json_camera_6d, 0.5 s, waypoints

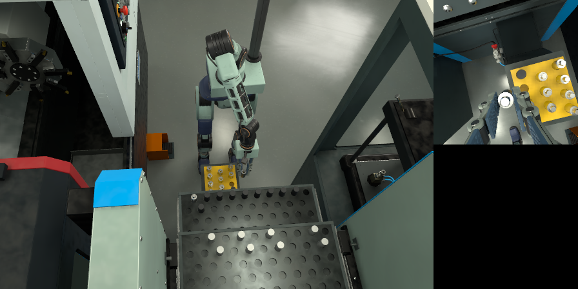R 126 122 1672, -2 68 73, -100 6 -7, 24. Base. Camera 1723, 4 -47 -88
{"arm": {"position": [0.126, 0.122, 1.672], "rotation": [0.091, 0.733, -0.674, -0.996, 0.056, -0.074], "gripper": 0.024}, "base": [0.000, 0.000, 0.000]}

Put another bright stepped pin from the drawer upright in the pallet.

{"arm": {"position": [0.081, 0.158, 1.748], "rotation": [0.091, 0.731, -0.676, -0.996, 0.054, -0.076], "gripper": 0.014}, "base": [0.000, 0.000, 0.000]}
